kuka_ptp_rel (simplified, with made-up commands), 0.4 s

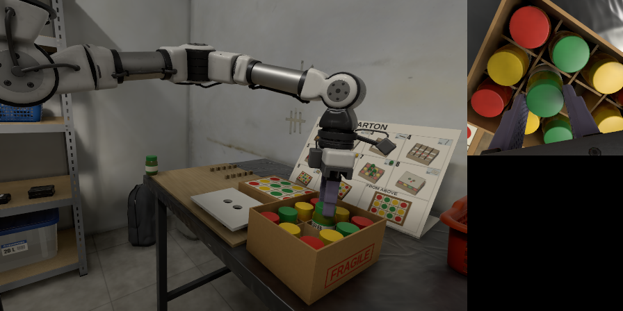R joints -11 102 102 88 78 79 -27, 723 -299 108, 0 0 -100, -73 -68 0, 40. Torso joints 598. Base. Camera 300 -546 302, 58 79 -22, 81 -58 6

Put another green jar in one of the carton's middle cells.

PTP_REL {A1 0.12, A2 -0.82, A3 0.78, A4 0.19, A5 0.81, A6 -0.86, A7 -0.31}
GRIP(0.3)
